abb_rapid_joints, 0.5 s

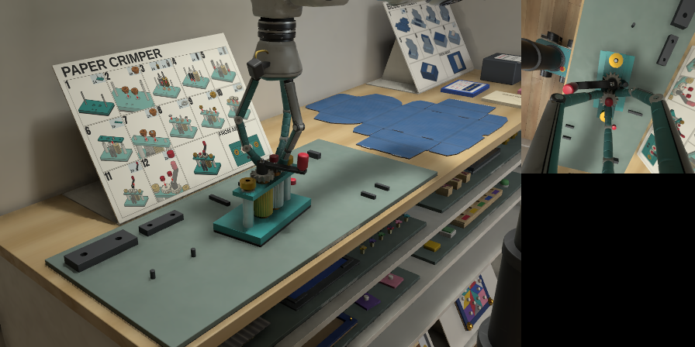R joints 64 24 -86 115 66 -91 99, 446 34 119, -2 5 -100, 98 -18 -2, 27, tips 0 -18 199, 19 11 200, -17 10 199. Torso joints 502. Base. Camera -152 692 485, 63 -66 -40, -73 -69 -1
MoveAbsJ [64.1,24.4,-86.5,115.1,66.3,-90.6,99.5], vmax, fine, tool0;
g_MoveTo 27.3;
Set_thumb [0.0,-18.5,199.4];
Set_index [19.1,11.2,199.7];
Set_middle [-16.9,10.0,198.9];
Set_torso [502.3];
Set_base [0.0,0.0,0.0];

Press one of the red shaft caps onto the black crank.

MoveAbsJ [65.1,25.0,-85.1,116.3,68.1,-91.9,99.7], vmax, fine, tool0;
g_MoveTo 25.9;
Set_thumb [0.0,-18.7,199.7];
Set_index [16.3,8.9,199.2];
Set_middle [-17.6,9.7,199.6];
Set_base [0.0,-0.1,0.0];
